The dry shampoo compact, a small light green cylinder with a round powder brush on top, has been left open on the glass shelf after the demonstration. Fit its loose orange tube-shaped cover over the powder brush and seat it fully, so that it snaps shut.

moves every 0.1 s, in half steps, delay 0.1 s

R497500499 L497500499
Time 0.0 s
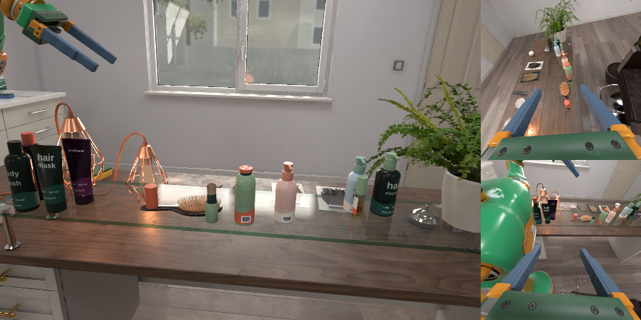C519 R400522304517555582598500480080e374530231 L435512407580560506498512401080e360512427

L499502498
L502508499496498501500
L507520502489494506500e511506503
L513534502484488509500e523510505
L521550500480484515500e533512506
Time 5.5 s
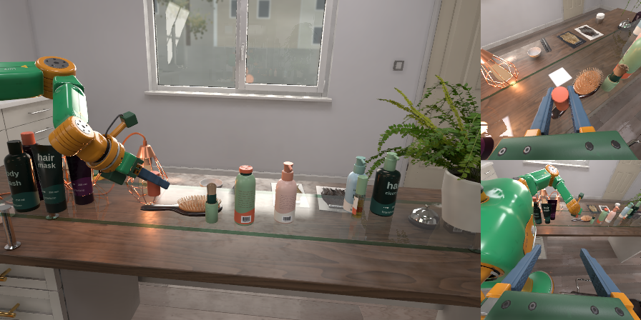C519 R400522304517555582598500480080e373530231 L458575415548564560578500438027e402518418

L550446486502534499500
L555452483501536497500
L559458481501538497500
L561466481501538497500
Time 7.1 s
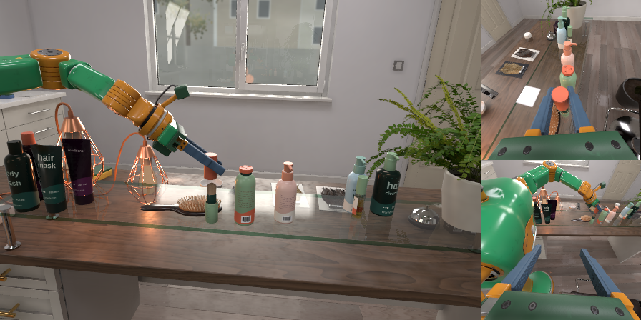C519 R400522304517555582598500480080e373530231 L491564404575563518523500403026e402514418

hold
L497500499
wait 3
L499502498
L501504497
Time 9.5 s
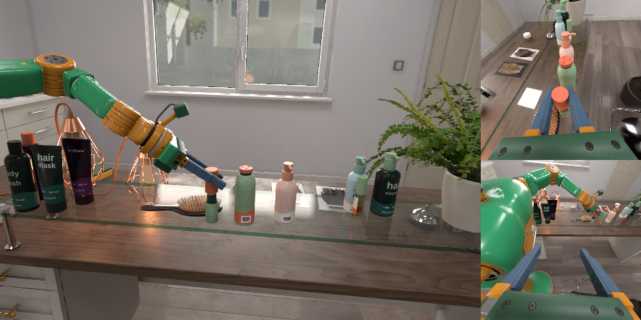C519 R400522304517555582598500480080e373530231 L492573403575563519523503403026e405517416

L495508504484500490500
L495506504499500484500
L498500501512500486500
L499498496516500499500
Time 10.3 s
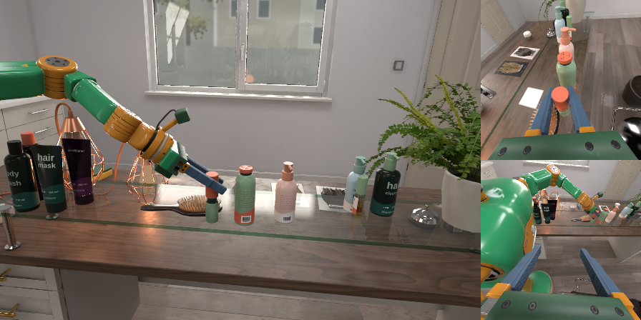C519 R400522304517555582598500480080e373530231 L492575403576562520523503403026e405519416

L496520501
L498520501
L500518500
L502522499
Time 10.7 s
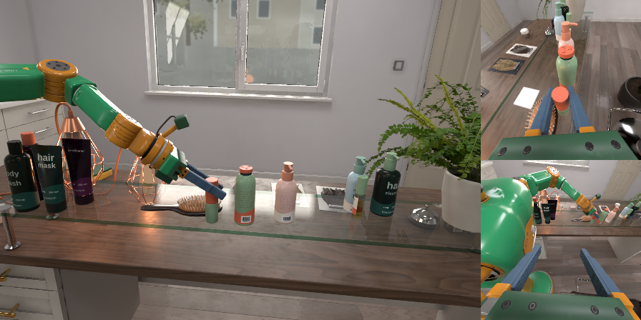C519 R399522304517555582598500480080e373530231 L491578404577561518522500403026e405521416

L504524501
L505526503
L505524503
L503518503
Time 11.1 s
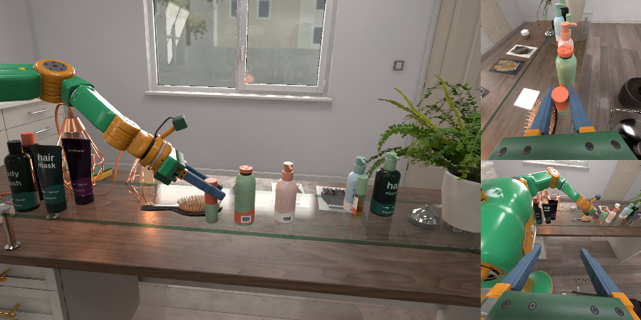C519 R398521304517555582598500480080e373530231 L491578403578560518523500403026e405521416

L503510503
L501500502
L499492503
L498490501
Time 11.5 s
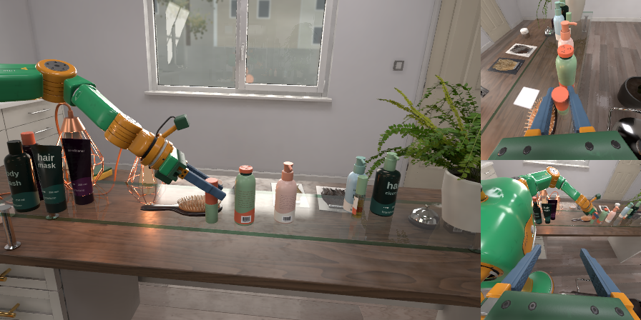C519 R400522304517555582598501480080e373530231 L492578403577562517522500403026e405520417

L496490499
hold
L496496499
hold
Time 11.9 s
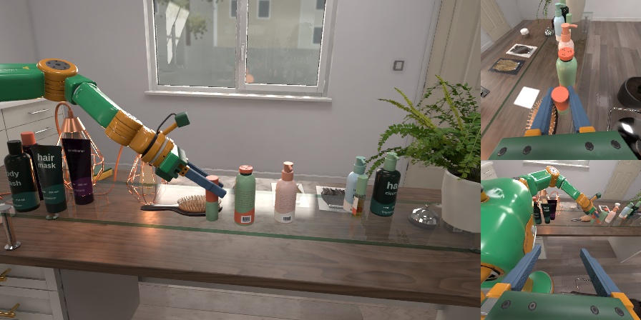C519 R400522304517555582598500480080e373530231 L491576403577562517522500403026e404520417

hold
L498506501
L497510499
L497510499
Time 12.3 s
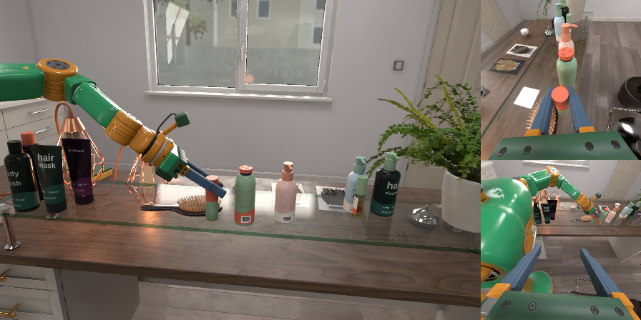C519 R400522304517555582598500480080e373530231 L492577404577562518522500403026e405520417

hold
hold
hold
L498504501500500500522
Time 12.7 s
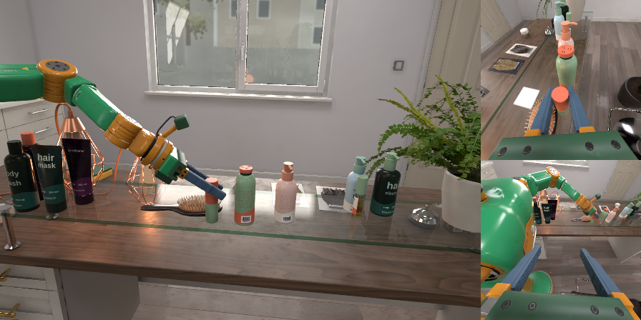C519 R400522304517555582598500480080e373530231 L491578403577561517522500403026e405521416

hold
hold
hold
L496496499
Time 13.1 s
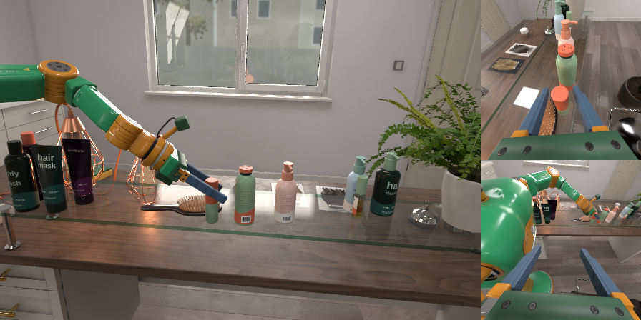C519 R400522304517555582598501480080e373530231 L492579404577562517522500403048e405521417

L487486498
L477474495
L468460493
L462450491
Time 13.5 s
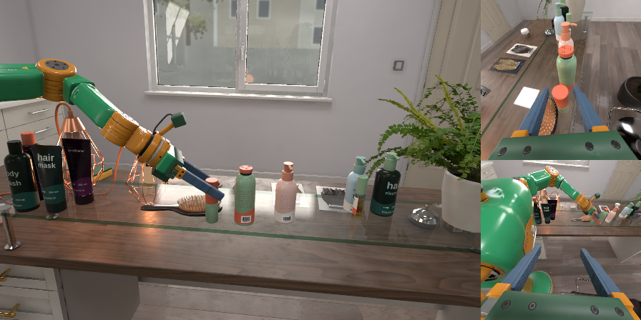C519 R400522304517555582598500480080e373530231 L489575403577561517522500403048e401519419

L457444490500498500500
L457444488
L462452491
L468462493
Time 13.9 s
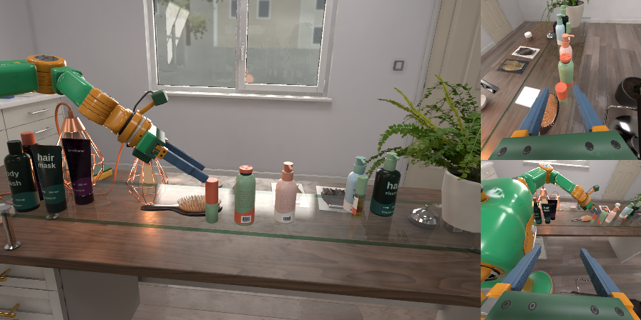C519 R400522304516555582598501480080e373530231 L480563401577561518523500403048e395517423

L482478497
hold
hold
hold
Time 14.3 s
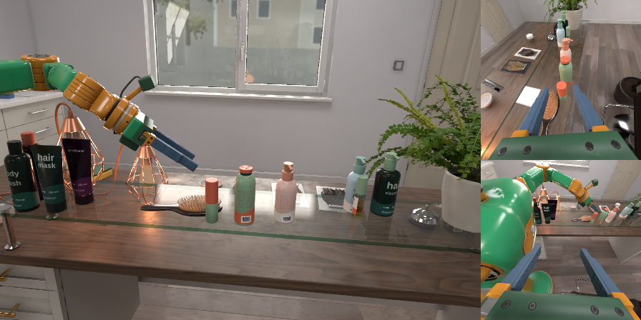C519 R400522304517555582598500480080e373530231 L477559400577561518523500403048e393517424

L497498499
hold
hold
hold
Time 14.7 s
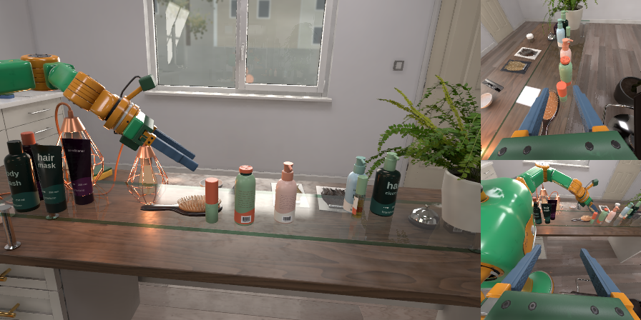C519 R400522304517555582598500480080e373530231 L477559400577561518523500403048e393517424

hold
hold
hold
hold
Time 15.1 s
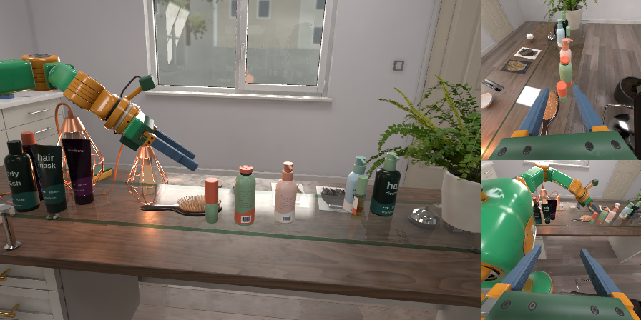C519 R400522304517555582598500480080e373530231 L477559400577561518523500403048e393517424

hold
hold
hold
hold
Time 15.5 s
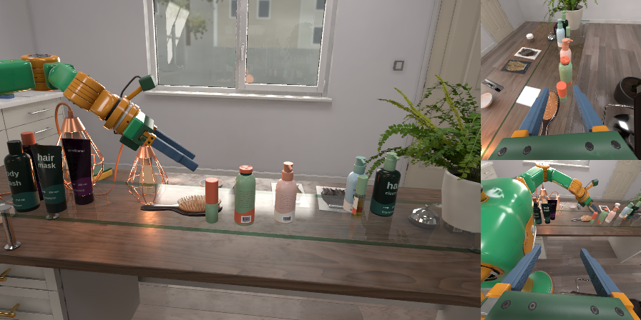C519 R400522304517555582598500480080e373530231 L477559400577561518523500403048e393517424

done
